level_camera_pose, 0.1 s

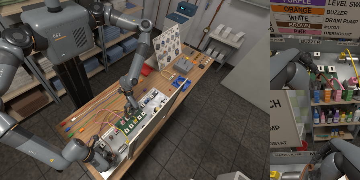R -62 773 134, 43 80 42, 51 17 -84, 1, tips 15 34 123, 24 58 125, 6 45 63, -14 43 57. L 12 778 383, -36 79 -49, -90 -16 40, 2, tips 14 -33 123, 24 -58 125, 6 -45 63, -14 -43 57. Base. Camera 858, 6 79 60, 100 -8 0
R485693283543580542551517416001t500500500i500500500m500500500r500500500 L503694346464579451410484540002t500500500i500500500m500500500r500500500 B500500500

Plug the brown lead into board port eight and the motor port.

R484695284544580542551517416000t506510498i499490497r500500499 L504695347464580451410484540000t504493498i499508497r500501500
